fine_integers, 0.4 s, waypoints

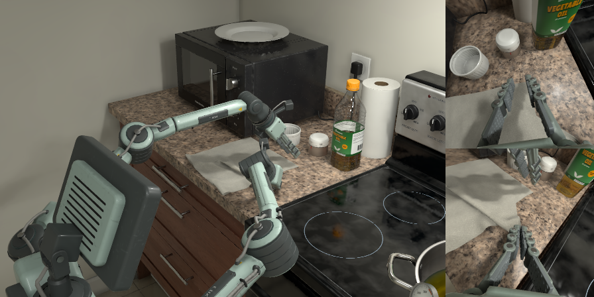R 737 231 19, 62 43 -66, 57 -82 0, 2. L 873 328 46, 63 -1 -78, 0 -100 1, 26. Camera -81 -768 804, 48 74 -46, 84 -55 -2
73692,23076,1943,-25308,-7983,-11465,205,87347,32760,4610,29569,-11,10383,2607

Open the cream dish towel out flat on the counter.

71488,21622,2757,-25349,-7983,-11381,462,87408,30727,1578,29451,-20,10775,2621
